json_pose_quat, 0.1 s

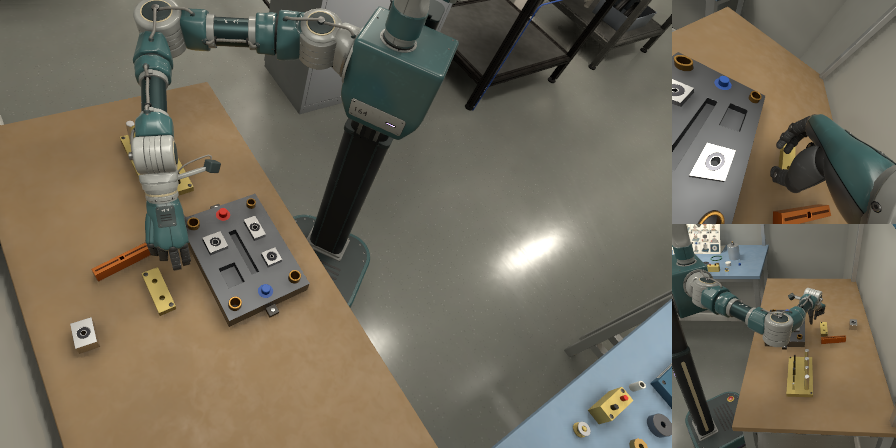R 540 -236 90, -1 2 -100, 78 63 1, 27, tips 16 26 125, 24 68 125, 6 68 125, -10 41 66, -22 39 59. Base. Camera 934 80 980, -58 -4 -81, -37 91 21
{"arm": {"position": [0.540, -0.236, 0.090], "rotation": [0.007, -0.431, -0.902, -0.008], "gripper": 0.027, "thumb": [0.016, 0.026, 0.125], "index": [0.024, 0.068, 0.125], "middle": [0.006, 0.068, 0.125], "ring": [-0.010, 0.041, 0.066], "little": [-0.022, 0.039, 0.059]}, "base": [0.000, 0.000, 0.000]}

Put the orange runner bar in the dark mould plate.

{"arm": {"position": [0.559, -0.287, 0.087], "rotation": [0.004, -0.351, -0.936, -0.006], "thumb": [0.015, 0.026, 0.125], "index": [0.024, 0.067, 0.125]}}
